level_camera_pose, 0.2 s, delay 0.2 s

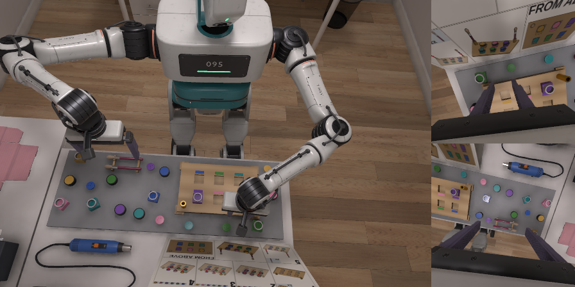R -269 769 327, 0 100 0, -100 0 -2, 128. L 119 913 186, -1 100 0, -99 -1 12, 49. Base. Camera 989, 4 90 43, 100 -5 0
R433692332500600500400500498128 L530728297499600500401499512049 B500500500

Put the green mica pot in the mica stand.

L546730289500600500401500516049
